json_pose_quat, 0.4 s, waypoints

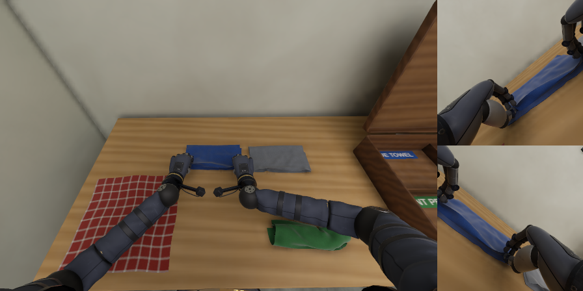R 557 -76 26, 54 1 -84, 84 6 54, 0, tips 15 40 123, 23 55 125, 6 54 124, -10 42 57, -22 41 51. L 561 127 27, 54 -5 -84, -83 11 -54, 0, tips 16 -41 122, 23 -57 124, 6 -55 124, -10 -43 57, -22 -42 52. Base. Head 0 50. Camera 127 0 671, 64 0 -77, 0 -100 0
{"right": {"position": [0.557, -0.076, 0.026], "rotation": [0.202, 0.655, 0.700, 0.199], "gripper": 0.000, "thumb": [0.015, 0.040, 0.123], "index": [0.023, 0.055, 0.125], "middle": [0.006, 0.054, 0.124], "ring": [-0.010, 0.042, 0.057], "little": [-0.022, 0.041, 0.051]}, "left": {"position": [0.561, 0.127, 0.027], "rotation": [0.194, -0.635, 0.719, -0.205], "gripper": 0.000, "thumb": [0.016, -0.041, 0.122], "index": [0.023, -0.057, 0.124], "middle": [0.006, -0.055, 0.124], "ring": [-0.010, -0.043, 0.057], "little": [-0.022, -0.042, 0.052]}, "base": [0.000, 0.000, 0.000], "head": [0.000, 0.872]}

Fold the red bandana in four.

{"right": {"position": [0.558, -0.076, 0.028], "gripper": 0.022, "thumb": [0.015, 0.029, 0.124], "index": [0.023, 0.065, 0.125], "middle": [0.006, 0.065, 0.125], "ring": [-0.010, 0.040, 0.065], "little": [-0.022, 0.040, 0.056]}, "left": {"position": [0.562, 0.127, 0.029], "gripper": 0.022, "thumb": [0.015, -0.028, 0.124], "index": [0.024, -0.065, 0.125], "middle": [0.007, -0.065, 0.125], "ring": [-0.010, -0.041, 0.063], "little": [-0.020, -0.039, 0.059]}, "head": [0.000, 0.875]}
